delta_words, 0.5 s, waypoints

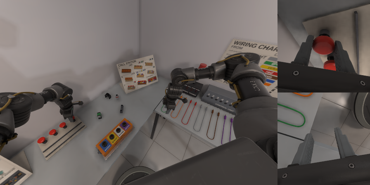R 206 584 401, 0 100 0, -5 0 -100, 40. L -517 659 375, -20 98 -8, 39 1 -92, 38. Base. Camera 1455, 0 71 70, 100 0 0

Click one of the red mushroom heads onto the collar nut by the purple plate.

R right 0 L right 4 up 58 near 1 tipaway 0 close 38 B500500500
